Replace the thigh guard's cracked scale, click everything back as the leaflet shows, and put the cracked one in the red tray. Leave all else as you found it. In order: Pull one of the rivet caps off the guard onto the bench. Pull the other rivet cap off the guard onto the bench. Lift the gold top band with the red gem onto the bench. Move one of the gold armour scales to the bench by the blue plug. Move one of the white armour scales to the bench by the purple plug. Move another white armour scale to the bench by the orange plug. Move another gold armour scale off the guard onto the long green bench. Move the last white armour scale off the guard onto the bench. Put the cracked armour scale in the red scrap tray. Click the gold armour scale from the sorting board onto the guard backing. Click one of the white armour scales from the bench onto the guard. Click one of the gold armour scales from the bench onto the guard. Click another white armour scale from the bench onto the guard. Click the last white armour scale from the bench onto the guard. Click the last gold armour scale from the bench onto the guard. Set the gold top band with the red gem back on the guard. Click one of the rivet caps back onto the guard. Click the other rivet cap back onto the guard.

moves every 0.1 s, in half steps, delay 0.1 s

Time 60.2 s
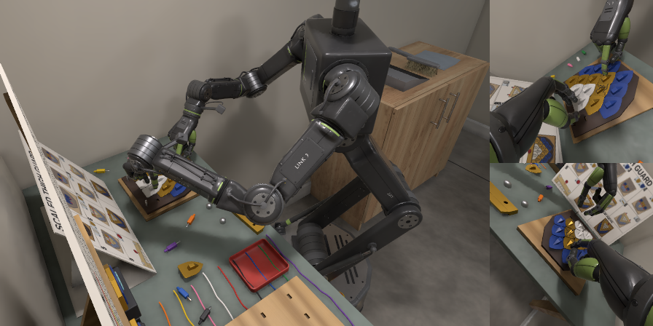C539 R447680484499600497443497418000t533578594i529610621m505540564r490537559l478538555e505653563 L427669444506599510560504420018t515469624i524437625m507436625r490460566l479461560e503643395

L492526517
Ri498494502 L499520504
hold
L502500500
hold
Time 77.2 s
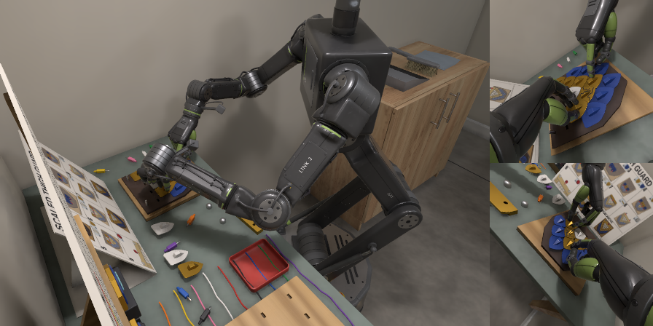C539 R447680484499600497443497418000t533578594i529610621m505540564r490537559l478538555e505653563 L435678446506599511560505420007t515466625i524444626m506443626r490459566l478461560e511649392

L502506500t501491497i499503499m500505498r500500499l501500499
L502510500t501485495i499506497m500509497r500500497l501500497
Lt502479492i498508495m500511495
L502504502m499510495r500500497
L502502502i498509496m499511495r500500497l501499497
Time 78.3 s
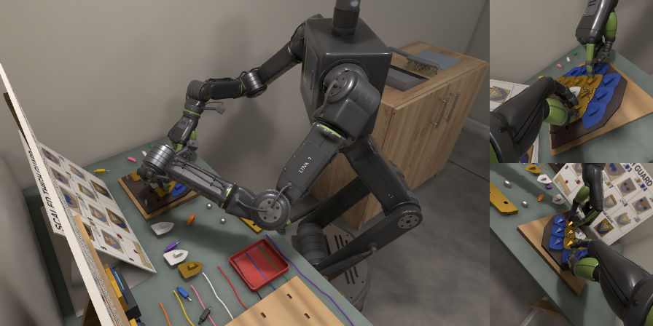C539 R447680484499600497443497418000t533578594i529610621m505540564r490537559l478538555e505653563 L435678446506599511560505420005t515464625i524445625m507444626r490460559l479460553e511649393

L502492502
L502488500r500499498l500499499
L502472500
L502450500
L516450483497500503500r499499499l500499499
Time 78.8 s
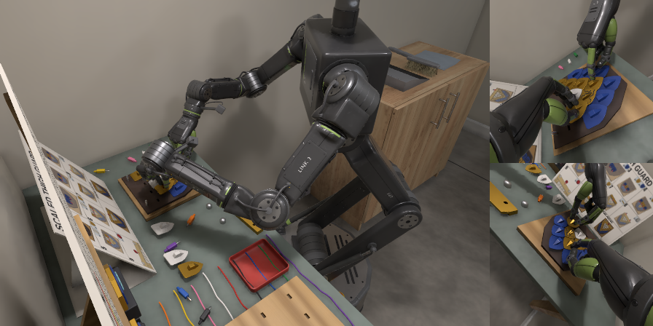C539 R447680484499600497443497418000t533578594i529610621m505540564r490537559l478538555e505653563 L436671446506599511560505420005t515464625i524445625m507444626r490458556l478459551e510647392

L541460456494500509500
L560476434491500512500e561500440
L567490421489500514500e577500433
L568498415489500514500
L567502413489500514500
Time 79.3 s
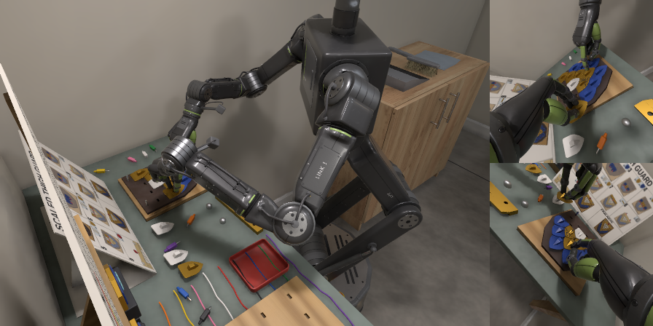C539 R447680484499600497443497418000t533578594i529610621m505540564r490537559l478538555e505653563 L450667428494600503560506420005t515464625i524445625m507444626r489458556l478458551e527646375

Ri499491503 L566502414489500514500
L570502415488500516500
L569500419488500516500e612454449
L566500425487502513500e605482479
L558510433487502511500e592516508
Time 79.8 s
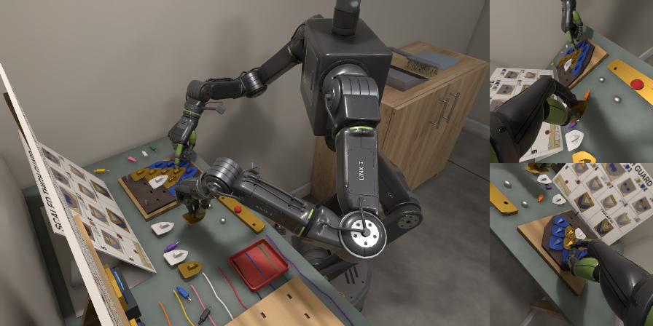C539 R447680484499600497443497418000t533578594i528610621m505540564r490537559l478538555e505653563 L467667404479597492559506419005t515464625i524445625m507444626r489458556l478458551e557637361

Ri500492503 L544528448492500508500e578528519
L531542464495498505500
L517548479t501482494i498508497m499509496r500499500
L508548490498500500500t501486496i499506498m499508497
Ri500491503 L503548497
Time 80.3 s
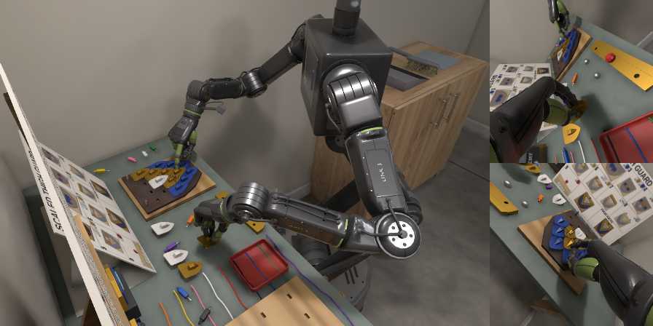C539 R447680484499600497443497418000t533578594i529610621m505540564r490537559l478538555e505653563 L475679395474596487558505419005t515465625i524445625m507444626r490457556l478458551e571643366

L502538500
L502518502
L500504502
Lt501483494i498507497m499508495
Lt501482493i498508497m499509495
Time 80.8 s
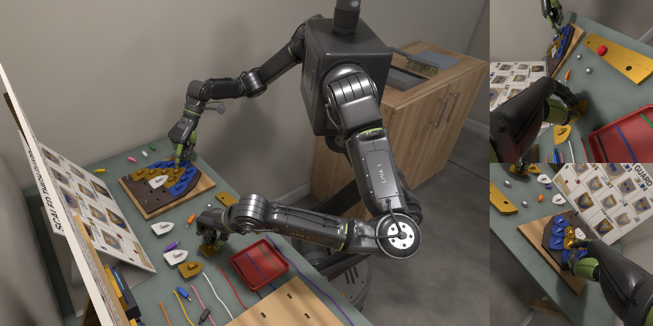C539 R447680484499600497442497418000t533578594i529610621m505540564r490537559l478538555e505653563 L475683395474596487558505419005t515465625i524445625m507444626r490457556l478458551e572644367

Lt501480493m499510495
Ri500491503 Li498509497
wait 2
L500500502t501488496i499505498m499506497
L500498502t500498500i500501500m500501500
Lt500502500i500498500m500498500
L500492502t500504500i500496500m500496500
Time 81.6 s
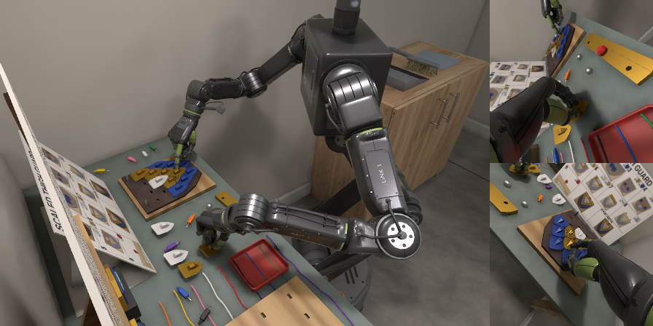C539 R447680484499600497442497418000t533578594i529610621m505540564r490537559l478538555e505653563 L475683395474596487558505419007t515466625i524444626m507443626r490457556l478458551e572644367

L500478502t500506499i500492499m500492499r500501501l500501501
L499460506r500501502
L493442513t500502500i500496500m500496500r500502506l500501504
L482436525500500498500m499500500r500501504l501501503
Ri500491502 L463456547506500493500t500499500m500501500r500503504l501501506
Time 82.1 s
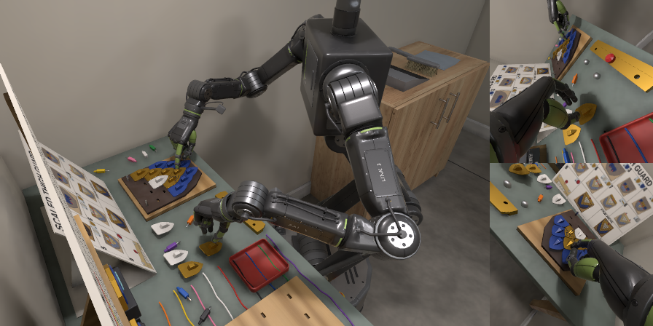C539 R447680484499600497442497418000t533578594i529610622m505540564r490537559l478538555e505653563 L473671397475596487558505419020t515471625i524437625m507436626r490459560l478460554e567640364

L446482568509500488500r500501505e408502498
L438494576509500488500l501501504e398522518
L439496579511500488500l500500502e400534535
Ri499490503 L439496581511500488500
L439494581508500490500r500500501l500500501
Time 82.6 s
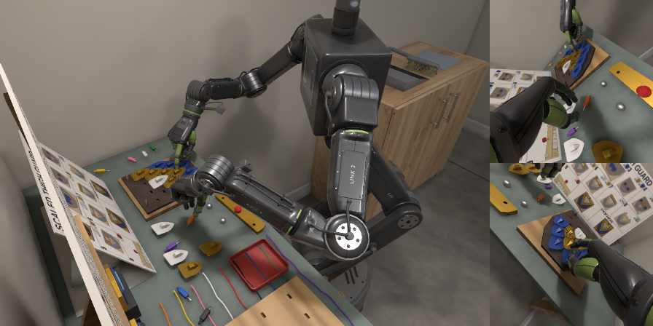C539 R447680484499600497442497418000t533578594i529610621m505540564r490537559l478538555e505653563 L458669417487599496559505419018t515470624i524437625m507436625r490460565l478461559e540645369

L439494579508500490500
L439494579511500488500
L441494581510500490500
Ri499489504 L443494581508500490500
L441494579508500490500
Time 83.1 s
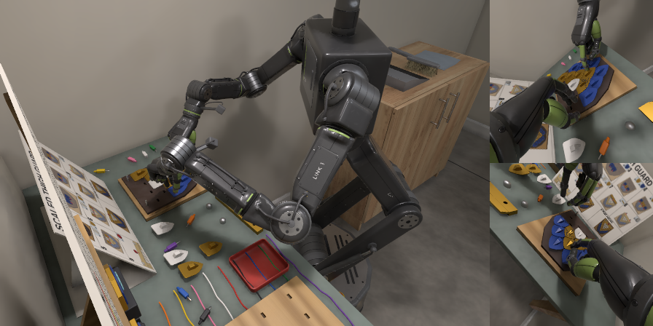C539 R447680484499600497443497418000t533578594i529610621m505540564r490537559l478538555e505653563 L441668439498600504559505420018t515470624i524437625m507436625r490460566l478461560e516649386

L440496577508500490500
Ri499490503 L448502566508500492500
L460508552508500494500
L477520532
Ri498491503 L489526514
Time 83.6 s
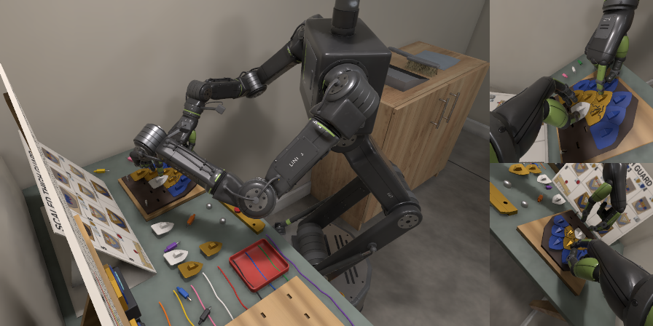C539 R447680484499600497443496418000t533578594i529609621m505540564r490537559l478538555e505653563 L429671455506599511560505420018t515470624i524437625m507436625r490460566l478461560e503646401

L497520503500500500500
L500508500
hold
hold
hold
L502508498500498500500
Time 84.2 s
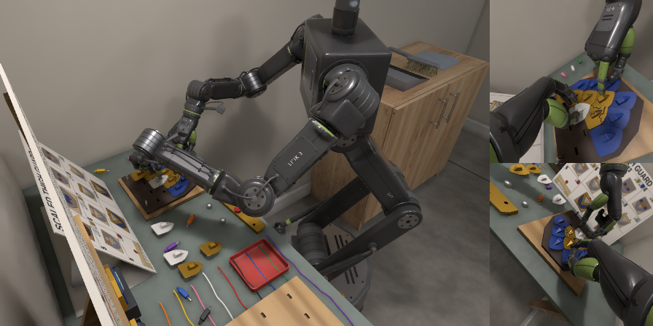C539 R447680484499600497443497418000t533578594i529610621m505540564r490537559l478538555e505653563 L428673455506599511560505420018t515470624i524437625m507436625r490460566l478461560e503647402

L505518497
L504522499502498500500
L502520500
L500512500
hold
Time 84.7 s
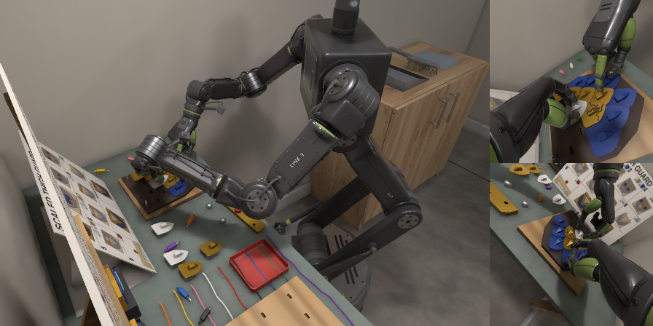C539 R447680484499600497443497418000t533578594i528610621m505540564r490537559l478538555e505653563 L429678455506599512561506421018t516470624i524437625m507436625r490460566l478461560e505649402

Lt499495500i500505500m500505500
hold
Ri499490503 Li500506500m500506500
Lt499494500i500506500
Ri500490503 Lt499494500i500506500m499501500
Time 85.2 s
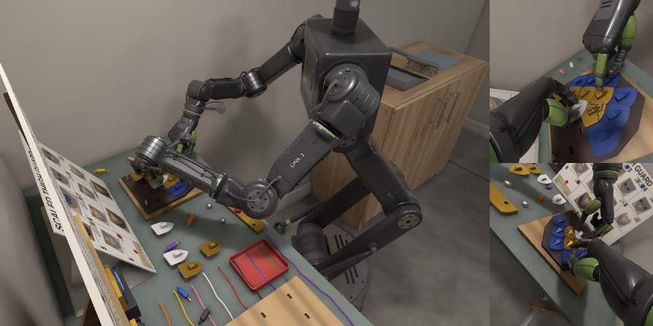C539 R447680484499600497443497418000t533578594i529610621m505540564r490537559l478538555e505653563 L428678455506599512561506421009t515466625i525443626m507441626r490460566l478461560e505649402

Lt500494499i499500499
L504504501t500497499i499503499m500503499
L504508501t501491497i498506498m500506498r500500499l501500499
Ri499491503 Lt502485495i498511497m500509496r500500497l501500497
L502504500t502480493i498512496m499510495
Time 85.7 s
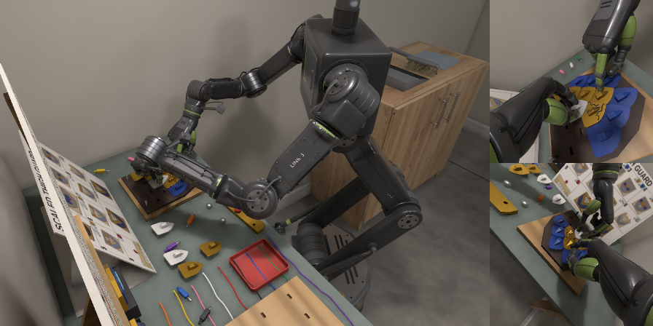C539 R447680484499600497443497418000t533578594i529610621m505540564r490537559l478538555e505653563 L428678455506599512561506421006t515464625i524444626m507442626r490460565l479461559e505649402

L502502500t502481493r500500497
Lr500500497l501500497
Li497510496
Lr500500497
Lr500499497l500500498
L502500500
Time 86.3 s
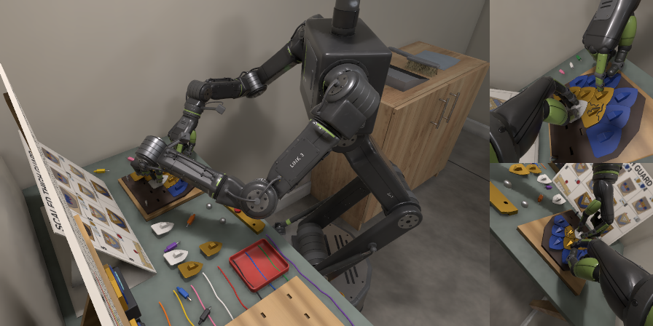C539 R447680484499600497443497418000t533578594i529610621m505540564r490537559l478538555e505653563 L428678455506599512561506421005t515464625i524445626m506443625r490460560l479461554e505649402

L504496501
L504492501r500499498l500499498
L504486501
L502472500
Ri498491503 L502456498r500499499l500499499
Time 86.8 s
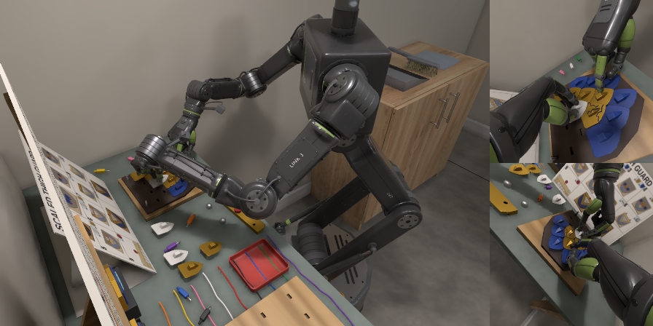C539 R447680484499600497443497418000t533578594i529610621m505540564r490537559l478538555e505653563 L429674455506599512561506421005t515464625i524445626m506443625r490459557l479460552e505648401

L514452485497500503500
L536458457492500508500
L556472433489500512500r499499499l500499500
L567488421489500514500
L569500419489500514500
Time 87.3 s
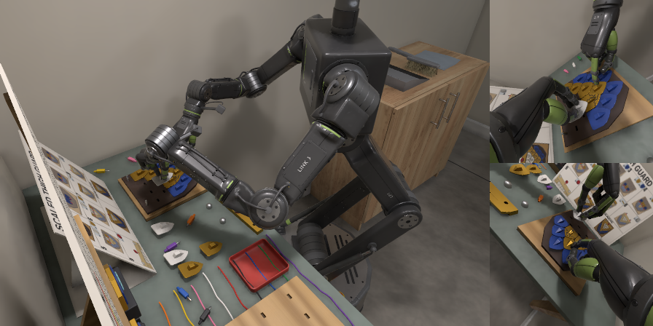C539 R447680484499600497443497418000t533578594i528610621m505540564r490537559l478538555e505653563 L439666442497600505560505421005t515464624i524445626m506443625r490458556l478458551e514648388

L569504419488500516500
L567502419488502516500e593494433
L565500418489502514500e594484437
L565500420489500514500e598474438
Ri500491503 L567502423486500515500e605464442
